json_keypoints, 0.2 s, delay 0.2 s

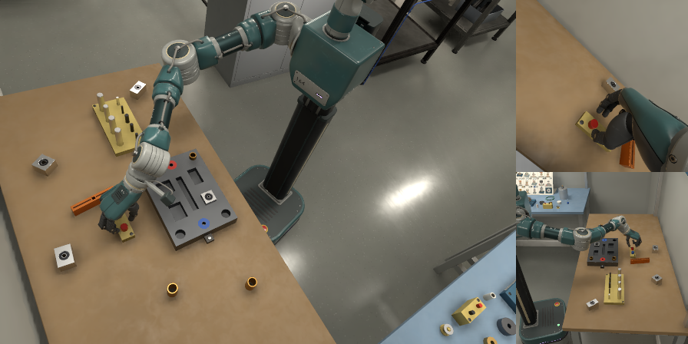R 742 -76 58, 0 1 -100, 99 -11 0, 32, tips 15 23 124, 24 70 125, 6 70 125, -10 41 66, -22 39 59. Base. Camera 930 325 980, -53 -24 -81, -65 73 21
{"arm": {"points": [741.7, -77.5, 178.5, 716.1, -73.3, 58.5, 767.9, -79.0, 58.5], "thumb": [14.6, 23.1, 124.3], "index": [23.7, 70.1, 125.3], "middle": [6.3, 70.4, 125.4], "ring": [-10.2, 40.6, 65.8], "little": [-21.7, 38.8, 59.5]}, "base": [0.0, 0.0, 0.000]}

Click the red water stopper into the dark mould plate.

{"arm": {"points": [741.9, -75.8, 162.4, 715.9, -72.4, 42.5, 767.5, -78.1, 42.3], "thumb": [14.4, 22.5, 124.3], "index": [23.8, 69.5, 125.3], "middle": [6.4, 70.7, 124.5], "ring": [-10.2, 40.8, 65.8], "little": [-21.4, 38.7, 59.5]}}
